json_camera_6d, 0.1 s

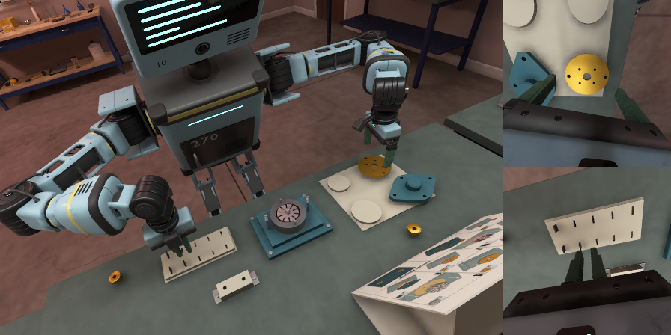R -176 213 709, 17 73 67, 90 -38 19, 15. L 390 -49 852, 16 73 66, -17 -64 75, 110. Base. Camera 676, -16 -73 -67
{"right": {"position": [-0.176, 0.213, 0.709], "rotation": [-0.392, -0.571, 0.721, 0.904, -0.383, 0.187], "gripper": 0.015}, "left": {"position": [0.390, -0.049, 0.852], "rotation": [-0.972, 0.232, -0.017, -0.167, -0.643, 0.747], "gripper": 0.110}, "base": [0.000, 0.000, 0.000]}

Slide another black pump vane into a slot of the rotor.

{"right": {"position": [-0.187, 0.233, 0.720], "rotation": [-0.379, -0.578, 0.723, 0.910, -0.374, 0.178], "gripper": 0.015}, "left": {"position": [0.390, -0.048, 0.853], "rotation": [-0.973, 0.232, -0.017, -0.167, -0.644, 0.746], "gripper": 0.110}, "base": [0.000, 0.000, 0.000]}
